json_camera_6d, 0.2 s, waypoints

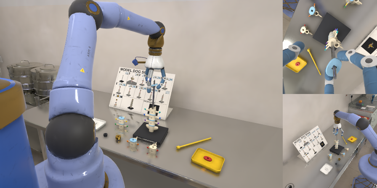R 56 -38 822, -3 94 35, 36 -32 88, 55, tips 0 -60 147, 21 12 145, -21 10 146. Base. Camera 525, 4 -94 -35
{"arm": {"position": [0.056, -0.038, 0.822], "rotation": [-0.931, -0.157, 0.330, 0.364, -0.315, 0.876], "gripper": 0.055, "thumb": [0.000, -0.060, 0.147], "index": [0.021, 0.012, 0.145], "middle": [-0.021, 0.010, 0.146]}, "base": [0.000, 0.000, 0.000]}

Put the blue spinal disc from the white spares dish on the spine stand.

{"arm": {"position": [0.056, -0.032, 0.824], "rotation": [-0.931, -0.157, 0.331, 0.365, -0.315, 0.876], "gripper": 0.055, "thumb": [0.000, -0.059, 0.147], "index": [0.024, 0.013, 0.147], "middle": [-0.020, 0.010, 0.146]}, "base": [0.000, 0.000, 0.000]}
